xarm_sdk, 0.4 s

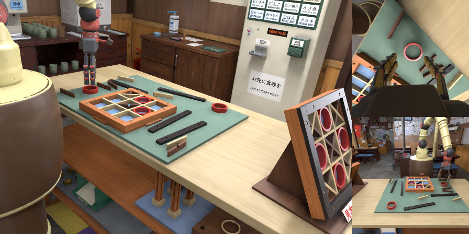R 488 189 82, -1 -1 -100, 71 71 -1, 82. Base. Camera -249 -889 507, 71 56 -42, 65 -76 8
arm.set_servo_cartesian([488.0, 189.2, 82.5, -179.2, 0.0, 134.9])
arm.set_gripper_position(529)
base.move(0.0, 0.0, 0.0)

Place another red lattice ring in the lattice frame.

arm.set_servo_cartesian([489.0, 204.1, 58.1, -179.7, -0.4, 134.8])
